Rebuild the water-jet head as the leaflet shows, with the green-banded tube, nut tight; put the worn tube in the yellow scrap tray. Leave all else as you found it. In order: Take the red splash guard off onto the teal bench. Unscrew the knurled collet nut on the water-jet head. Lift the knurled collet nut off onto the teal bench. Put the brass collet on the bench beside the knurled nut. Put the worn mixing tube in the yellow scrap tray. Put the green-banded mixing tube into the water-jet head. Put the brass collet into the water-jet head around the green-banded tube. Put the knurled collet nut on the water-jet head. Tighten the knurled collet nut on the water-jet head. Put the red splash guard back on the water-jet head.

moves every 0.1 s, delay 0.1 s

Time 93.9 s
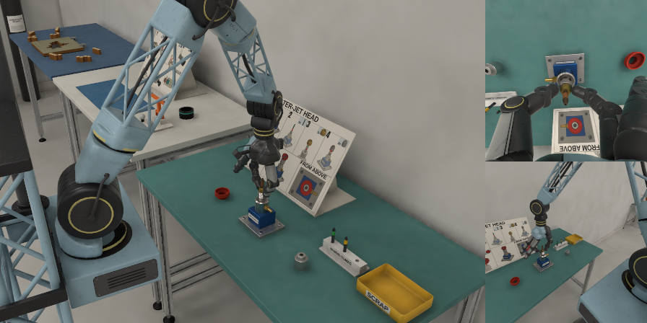C530 R519704567500600500455500589024t500474675i530622659m500521676r470623658e483548499

Ri500502498r500502498
Rm500506502
R500501499
hold
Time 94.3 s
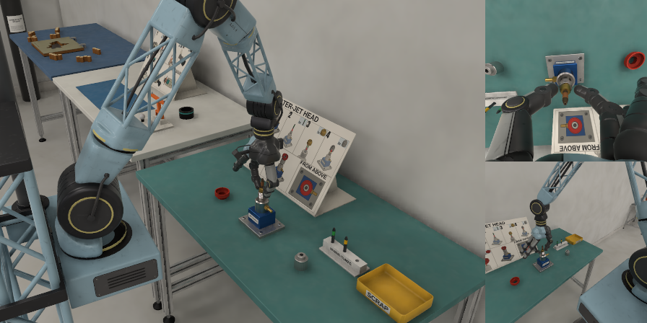C530 R519704567500600500455500589030t500472676i530624657m500526678r470622659e482548499

R499502500t500499500
hold
hold
hold
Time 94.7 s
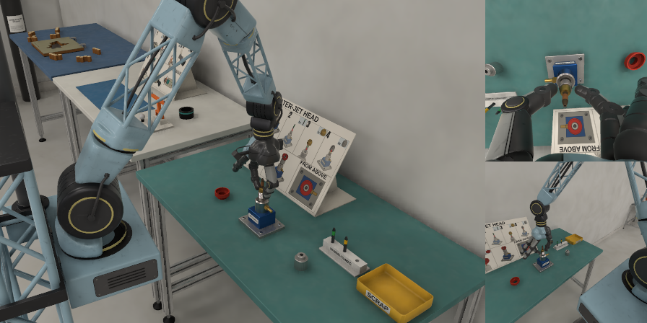C530 R518705567500600500455500589032t500471676i530624657m500527678r470622659e483548499

R500500499t500502500m500498500
Rt500505500m500495500
Rt500505500m500495500
Rt500505500m500495500
Rt500505500m500495500
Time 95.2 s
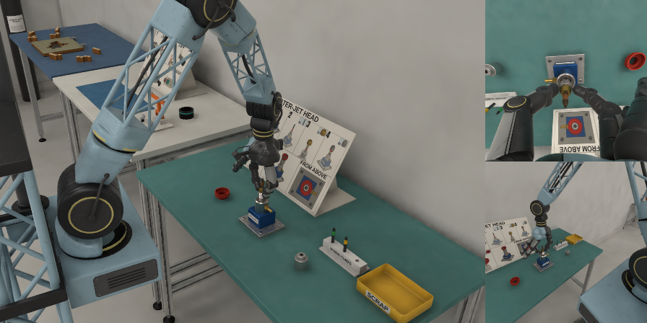C530 R518705567500600500455500589022t500476676i530624657m500522678r470622659e483548499

Rt500501500m500499500
Rt500504498i500498502m500494497r500501499
Rt500508497i500493506m500488495r500497502
Rt500510496m500485494r500493505
Ri500492506m500486495r500492506
Ri500492506r500495504
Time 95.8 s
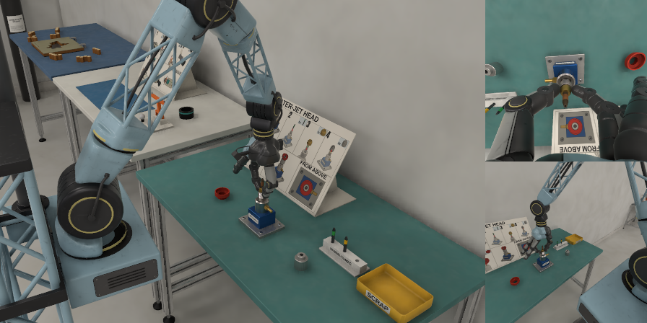C530 R518705567500600500455500589019t500477676i530619662m500520677r470615665e483548499

Ri500492506r500498501
Ri500492505
Ri500492505
Ri500492505r500502498
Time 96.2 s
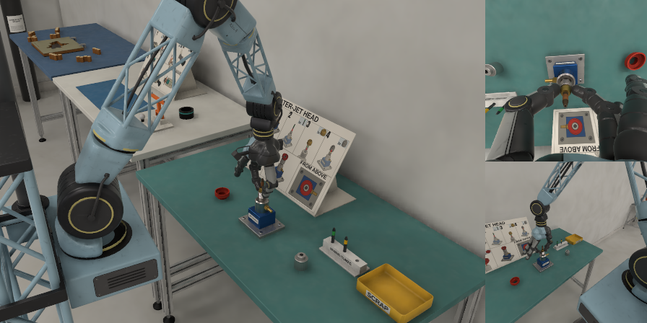C530 R518705567500600500455500589019t500478675i530608670m500520677r470605672e483548499

Ri500492505
R500501500
hold
hold
